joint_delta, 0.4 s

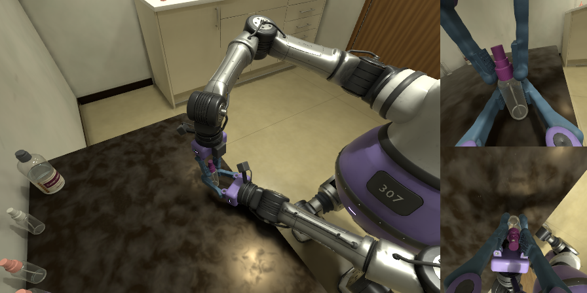R joints 113 47 -116 89 -74 82 112, 537 -314 86, 0 0 -100, -97 -26 0, 21. L joints 75 -16 -106 55 126 13 141, 541 -323 38, 41 -90 -14, -91 -42 0, 20. Torso joints 66. Camera 702 32 578, -34 -60 -73, -86 51 -1

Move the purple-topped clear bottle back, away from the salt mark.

R501498497499502498570479 L504496491499517509494480
